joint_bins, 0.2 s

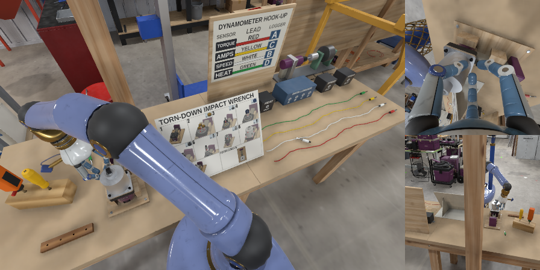R joints -39 44 2 70 -3 83 56, 446 317 150, -20 -21 -96, 95 -27 -15, 21, tips 0 -18 147, 16 9 147, -16 9 146. Torso joints 592. Base. Camera 11 121 732, 59 -25 -77, -39 -92 0

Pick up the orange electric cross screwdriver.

130 126 130 119 128 133 121 39 128 127 128 129 128 128 127 128 128 128 128 128 128
